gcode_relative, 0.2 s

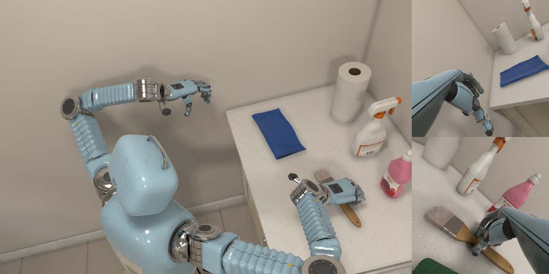R 507 -429 926, 1 0 -100, 82 -57 0, 22, tips 16 71 127, 25 112 127, 6 107 127, -11 107 122, -27 111 106. L 505 140 1123, 0 0 -100, -95 30 0, 79, tips 16 -42 127, 24 -138 127, 7 -137 127, -11 -138 122, -28 -141 106. Camera -105 -480 1991, 45 45 -77, 56 -82 -15

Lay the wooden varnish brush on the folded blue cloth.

T1 G91 G1 X0.0 Y0.0 Z0.0 A0.0 B0.0 C0.0 S17.1
T1 M100 (thumb) 0.0 -1.9 1.0
T1 M100 (index) 0.1 -1.7 -0.6
T1 M100 (middle) 0.0 0.9 0.1
T1 M100 (ring) 0.0 1.1 0.1
T1 M100 (little) 0.0 -3.2 0.0
T2 G91 G1 X0.0 Y0.0 Z0.0 A0.0 B0.0 C0.0 S78.8
